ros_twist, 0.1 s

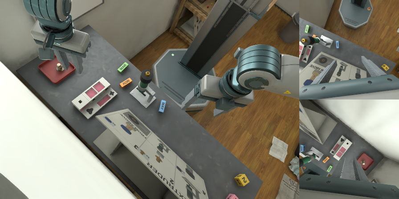R 755 -300 978, 0 0 -100, 41 -91 0, 34. L 606 108 1008, 1 0 -100, -48 88 0, 100. Camera 919 11 1543, -39 -8 -92, -59 78 18

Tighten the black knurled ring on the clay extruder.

right_twist: {linear: {x: 0.000, y: 0.000, z: 0.000}, angular: {x: 0.00, y: 0.00, z: 0.00}}
right_gripper: {position: 0.034}
left_twist: {linear: {x: 0.000, y: 0.000, z: 0.000}, angular: {x: 0.00, y: 0.00, z: 0.00}}
left_gripper: {position: 0.100}
